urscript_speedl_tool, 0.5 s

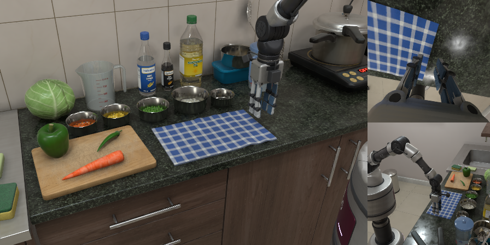R 252 544 992, 0 100 0, 91 0 42, 38. Camera 610, 0 52 86, 100 0 0

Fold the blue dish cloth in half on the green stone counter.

speedl(in_tool([0.002, 0.001, 0.017, 0.00, 0.00, 0.03]), a=5)
rq_move(174)
